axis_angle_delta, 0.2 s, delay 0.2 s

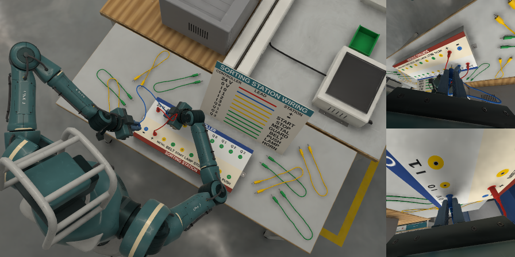R 489 3 75, 1 65 -76, -100 0 -1, 11. L 355 55 194, 37 -34 -86, 67 74 0, 10. Base. Camera 111 -325 1511, 25 13 -96, 49 -87 1

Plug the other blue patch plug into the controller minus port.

right position: 0.0 0.0 -1.2; rotation: -0.92 0.38 -0.08 0.4; gripper: 0.0
left position: 0.1 0.0 0.0; rotation: -0.27 0.96 -0.05 0.1; gripper: 0.0
base: 0.0 0.0 0.0
